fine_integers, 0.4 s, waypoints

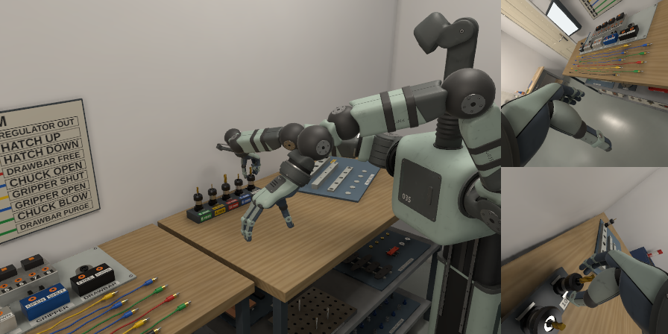R 344 -714 960, -1 1 -100, -88 -48 0, 42, tips 12 12 104, 20 67 105, 6 67 105, -8 33 56. L 570 71 1155, 0 0 -100, -100 0 0, 81, tips 13 10 103, 18 -89 104, 3 -89 105, -11 -90 102. Base. Camera 848 796 1579, -30 -89 -35, -94 33 -3
34428,-71366,95982,-26978,15974,203,4231,1219,1185,10412,1981,6679,10526,559,6673,10496,-807,3341,5560,57017,7118,115489,22209,-22198,-44,8060,1263,1028,10332,1774,-8899,10427,337,-8948,10526,-1055,-9014,10208,0,0,0

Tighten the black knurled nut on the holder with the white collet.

34863,-70183,102189,-28787,12410,255,6106,1219,285,10412,1981,7579,10526,562,7667,10498,-806,3342,5571,56998,7166,115504,22217,-22204,-31,8060,1259,1027,10332,1776,-8899,10427,337,-8948,10526,-1057,-9014,10208,-1,-2,3
